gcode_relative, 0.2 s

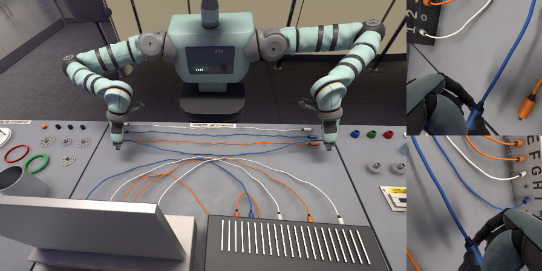R 407 -337 62, -26 -45 -85, 94 8 -33, 3, tips 15 28 90, 15 49 91, 5 38 53. L 379 430 62, -29 45 -85, -94 3 34, 4, tips 15 -27 90, 15 -49 91, 6 -38 53. Base. Camera 857 60 634, -65 -10 -75, -8 99 -6

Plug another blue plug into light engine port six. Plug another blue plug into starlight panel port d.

T1 G91 G1 X4.7 Y3.1 Z21.7 A0.4 B-0.2 C5.3 S0.0
T1 M100 (thumb) 0.0 -3.0 1.0
T1 M100 (index) -0.1 2.9 1.1
T2 G91 G1 X4.4 Y-5.7 Z22.4 A-0.5 B-0.2 C-5.6 S0.0
